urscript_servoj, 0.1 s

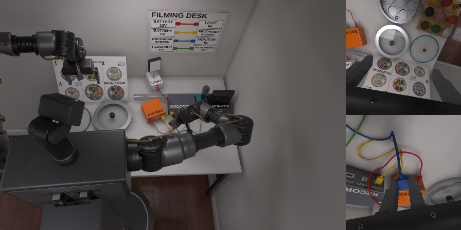R joints 63 79 -94 119 -41 -15 79, 399 -405 137, 29 27 -92, -66 75 2, 19. L joints 131 2 -106 98 -69 39 -172, 456 10 475, 0 0 -100, 0 100 0, 110. Torso joints 941. Base. Camera -246 -240 1381, 49 -12 -87, -11 -99 8
servoj([1.0979, 1.3779, -1.6400, 2.0855, -0.7183, -0.2557, 1.3723]) # right
rq_move(212) # right
servoj([2.2878, 0.0278, -1.8541, 1.7064, -1.2046, 0.6756, -3.0066]) # left
rq_move(0) # left
set_torso([0.941])
set_base([0.000, 0.000, 0.0000])

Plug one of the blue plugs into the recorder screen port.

servoj([1.1404, 1.3421, -1.7137, 1.9696, -0.6674, -0.3014, 1.5459]) # right
rq_move(233) # right
set_base([0.000, 0.000, 0.0001])
